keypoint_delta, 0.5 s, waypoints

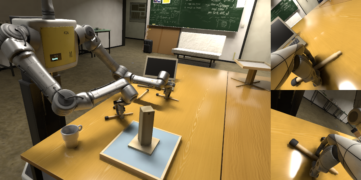R -72 608 986, 0 100 0, -44 0 90, 11, tips 16 31 122, 18 70 124, 7 47 80, -11 43 71. L 288 609 1295, 0 100 0, -50 0 -86, 9, tips 17 -33 122, 18 -70 123, 6 -47 79, -11 -43 71. Base. Camera 612, 2 39 92, 100 -5 0

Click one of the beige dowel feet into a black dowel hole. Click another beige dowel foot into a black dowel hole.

R499501498499499510507499495t501506500i501493500m500500501r500500500 L500500500504500507497500494t501495501i501506501m500500500r500500501
